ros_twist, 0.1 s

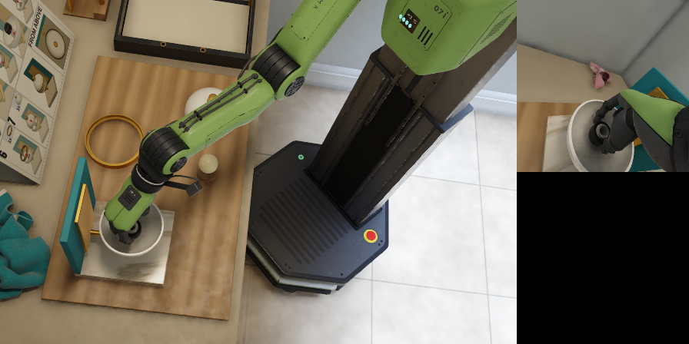R 663 -110 138, 0 0 -100, 99 11 0, 11, tips -2 28 125, 31 63 126, 6 45 69, -10 42 62. Base. Camera 864 253 1357, -37 -23 -90, -76 63 15

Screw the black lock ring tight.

twist: {linear: {x: 0.000, y: 0.000, z: 0.000}, angular: {x: 0.00, y: 0.00, z: 0.00}}
gripper: {position: 0.000}
thumb: {thumb_x: 0.023, thumb_y: -0.016, thumb_z: -0.011}
index: {index_x: -0.017, index_y: 0.004, index_z: -0.009}
middle: {middle_x: 0.000, middle_y: 0.000, middle_z: 0.000}
ring: {ring_x: 0.000, ring_y: 0.000, ring_z: 0.000}
cmd_vel: {linear: {x: 0.000, y: 0.000}, angular: {z: 0.00}}
